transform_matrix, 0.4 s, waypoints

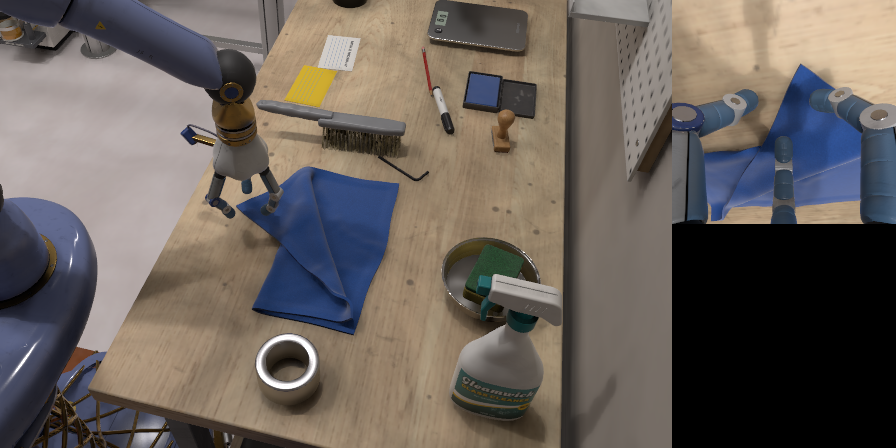R 254 -351 947, 0 0 -100, 78 -63 0, 50, tips 0 -33 147, 29 17 147, -29 16 147. Camera -402 -661 1723, 63 15 -76, 24 -97 1
matrix: 0.629 0.778 -0.003 0.254 0.778 -0.629 0.000 -0.351 -0.002 -0.002 -1.000 0.947; gripper: 0.050; thumb: 0.000 -0.033 0.147; index: 0.029 0.017 0.147; middle: -0.029 0.016 0.147

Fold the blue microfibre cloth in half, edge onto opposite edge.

matrix: 0.613 0.790 -0.001 0.248 0.790 -0.613 0.004 -0.345 0.002 -0.003 -1.000 0.921; gripper: 0.051; thumb: 0.000 -0.032 0.147; index: 0.028 0.016 0.147; middle: -0.028 0.016 0.147
